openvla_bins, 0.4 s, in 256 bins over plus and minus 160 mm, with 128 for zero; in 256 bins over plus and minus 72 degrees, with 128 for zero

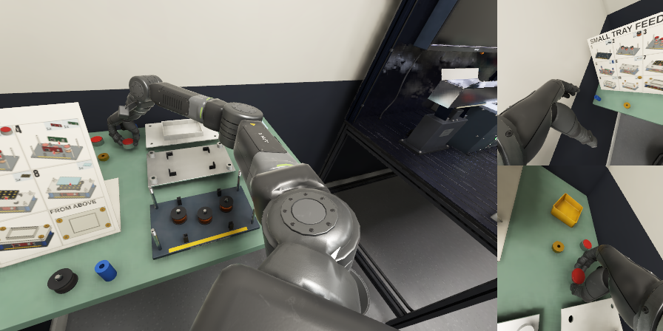R -411 -83 701, -11 73 67, -99 -16 2, 31, tips 15 23 124, 24 69 126, 6 69 125, -9 40 61, -21 40 55. L -479 108 63, -11 73 67, 92 34 -22, 96, tips 15 12 123, 21 -106 124, 4 -106 125, -13 -107 122, -28 -104 102. Base. Head -67 40. Camera 488, 11 -73 -67

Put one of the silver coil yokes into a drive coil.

166 117 88 131 108 109 43 128 128 128 128 128 128 128 128 128 128 128 126 128 129 126 128 128 128 128 128 128 255 128 128 128 128 128 128 128 128 128 128 128 128 128 128 128 128 128 128 128 128
